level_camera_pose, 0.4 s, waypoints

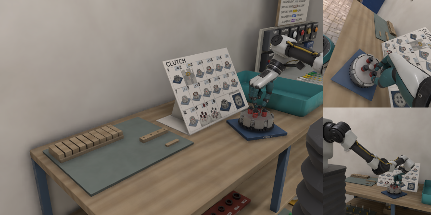R 385 415 1065, 0 100 0, -95 0 -30, 10, tips 15 29 124, 15 64 125, 6 43 74, -10 40 66, -21 39 60. Base. Camera 512, 0 37 93, 100 1 0
R596604516500600500405500470010t500500500i500500500m500500500r500500500l500500500 B500500500

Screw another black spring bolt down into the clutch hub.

R596604516500600500402500480002t500505500i500495500m500499499
